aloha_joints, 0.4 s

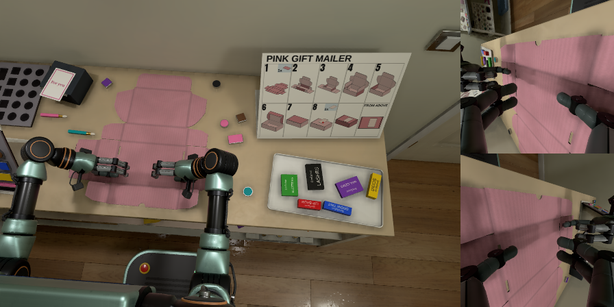R joints 1 -2 96 46 -94 -85, 424 -55 61, 0 74 -68, 1 68 74, 58, tips 0 -38 137, 12 37 138, -12 37 138. L joints 1 4 94 52 -94 -86, 424 87 59, -1 -74 -67, 1 67 -74, 59, tips 0 38 137, 12 -38 138, -12 -38 138. Torso joints 766. Base. Camera 165 -270 1004, 34 2 -94, 7 -100 0
[0.021, 0.068, 1.649, 0.902, -1.639, -1.502, 0.46, 0.000, 0.038, 0.137, 0.012, -0.038, 0.138, -0.012, -0.038, 0.138, 0.013, -0.031, 1.670, 0.798, -1.646, -1.482, 0.46, 0.000, -0.038, 0.137, 0.012, 0.037, 0.138, -0.012, 0.037, 0.138, 0.766, 0.000, 0.000, 0.000]

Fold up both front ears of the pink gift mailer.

[-0.100, 0.235, 1.867, 0.803, -1.699, -1.430, 0.29, 0.000, 0.026, 0.129, 0.012, -0.027, 0.131, -0.012, -0.027, 0.131, -0.119, 0.071, 1.900, 0.643, -1.723, -1.427, 0.29, 0.000, -0.027, 0.130, 0.012, 0.027, 0.131, -0.012, 0.027, 0.131, 0.766, 0.000, 0.000, 0.000]
